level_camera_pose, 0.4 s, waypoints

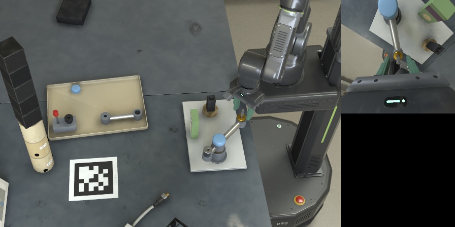R 263 1455 1146, 0 100 -1, -69 0 72, 46. Base. Camera 2353, 1 79 61, 100 -1 0
R566864536500600499431500572046 B500500500

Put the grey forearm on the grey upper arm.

R559854537500600500431500572054
